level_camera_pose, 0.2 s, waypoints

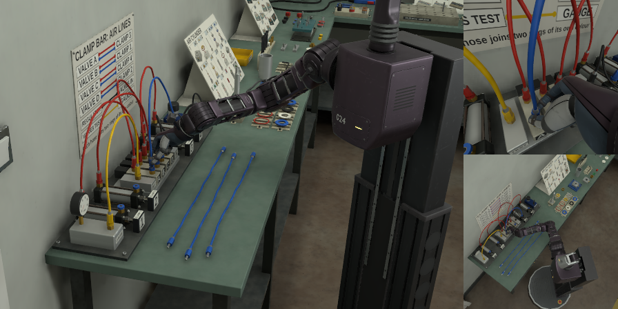R -201 828 1610, -46 79 -40, -52 13 85, 2, tips 14 28 104, 14 49 105, 6 37 54, -8 34 49, -17 32 45. Base. Camera 924, 1 45 89, 100 -3 0
R450707652454579460448513585002t500500500i500500500m500500500r500500500l500500500 B500500500

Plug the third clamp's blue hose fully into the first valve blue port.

R450707652455580460448513584003t500498500i500502500m500500501l500500501
